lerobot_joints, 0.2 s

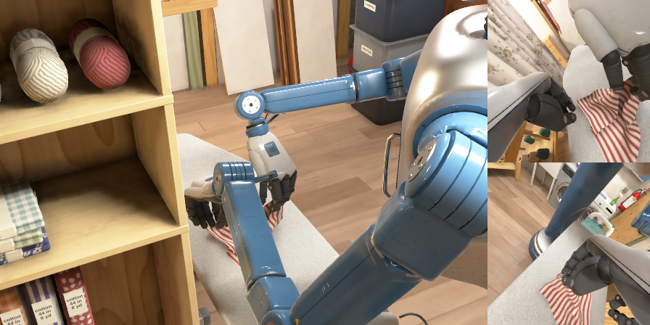R joints 31 52 -44 97 87 -99 -109, 545 -360 992, 7 -4 -100, -79 61 -8, 0, tips 21 58 174, 29 76 178, 6 74 176, -17 97 172, -39 75 155. L joints 27 2 -52 91 11 -65 19, 668 -212 991, 8 -7 -99, -79 61 -11, 0, tips 21 -56 176, 30 -79 178, 5 -71 178, -18 -72 173, -39 -75 155. Torso joints 641. Camera 84 985 2028, 32 -78 -54, -93 -36 -5
{"right_j1.pos": 30.9, "right_j2.pos": 51.7, "right_j3.pos": -44.3, "right_j4.pos": 97.1, "right_j5.pos": 87.4, "right_j6.pos": -98.6, "right_j7.pos": -109.3, "right_grip.pos": 0, "right_thumb_x.pos": 21.1, "right_thumb_y.pos": 57.9, "right_thumb_z.pos": 174.4, "right_index_x.pos": 29.3, "right_index_y.pos": 76.0, "right_index_z.pos": 177.9, "right_middle_x.pos": 5.9, "right_middle_y.pos": 74.0, "right_middle_z.pos": 176.4, "right_ring_x.pos": -17.5, "right_ring_y.pos": 97.0, "right_ring_z.pos": 171.7, "right_little_x.pos": -39.2, "right_little_y.pos": 75.4, "right_little_z.pos": 155.3, "left_j1.pos": 27.4, "left_j2.pos": 1.8, "left_j3.pos": -51.9, "left_j4.pos": 91.4, "left_j5.pos": 10.6, "left_j6.pos": -64.9, "left_j7.pos": 18.6, "left_grip.pos": 0, "left_thumb_x.pos": 21.2, "left_thumb_y.pos": -56.2, "left_thumb_z.pos": 176.4, "left_index_x.pos": 29.8, "left_index_y.pos": -79.5, "left_index_z.pos": 178.2, "left_middle_x.pos": 5.4, "left_middle_y.pos": -71.5, "left_middle_z.pos": 177.6, "left_ring_x.pos": -17.5, "left_ring_y.pos": -72.1, "left_ring_z.pos": 172.7, "left_little_x.pos": -38.6, "left_little_y.pos": -75.0, "left_little_z.pos": 155.5, "t1.pos": 640.9}

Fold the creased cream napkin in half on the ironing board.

{"right_j1.pos": 30.9, "right_j2.pos": 51.8, "right_j3.pos": -44.3, "right_j4.pos": 97.3, "right_j5.pos": 87.3, "right_j6.pos": -98.6, "right_j7.pos": -109.1, "right_grip.pos": 0, "right_thumb_x.pos": 22.9, "right_thumb_y.pos": 68.1, "right_thumb_z.pos": 171.3, "right_index_x.pos": 29.3, "right_index_y.pos": 65.8, "right_index_z.pos": 174.8, "right_middle_x.pos": 5.9, "right_middle_y.pos": 73.8, "right_middle_z.pos": 176.3, "right_ring_x.pos": -17.5, "right_ring_y.pos": 97.4, "right_ring_z.pos": 171.7, "right_little_x.pos": -39.2, "right_little_y.pos": 73.5, "right_little_z.pos": 155.3, "left_j1.pos": 27.4, "left_j2.pos": 1.8, "left_j3.pos": -51.9, "left_j4.pos": 91.5, "left_j5.pos": 10.6, "left_j6.pos": -65.0, "left_j7.pos": 18.6, "left_grip.pos": 0, "left_thumb_x.pos": 21.1, "left_thumb_y.pos": -59.1, "left_thumb_z.pos": 176.6, "left_index_x.pos": 29.8, "left_index_y.pos": -74.0, "left_index_z.pos": 178.3, "left_middle_x.pos": 5.4, "left_middle_y.pos": -72.9, "left_middle_z.pos": 177.5, "left_ring_x.pos": -17.5, "left_ring_y.pos": -73.6, "left_ring_z.pos": 172.8, "left_little_x.pos": -38.6, "left_little_y.pos": -76.4, "left_little_z.pos": 155.5, "t1.pos": 641.6}
